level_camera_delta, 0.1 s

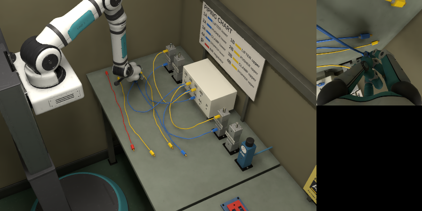R -118 1329 1488, 26 71 66, 27 -71 66, 24, tips 0 32 89, 10 -1 145, -3 -11 124, 8 -14 107, -9 -1 145. Base. Camera 1398, 0 73 68, 100 0 0

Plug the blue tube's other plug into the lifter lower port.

R527491495498518501507t500496510i488501493m491495487r504498487l514501491 B500500500
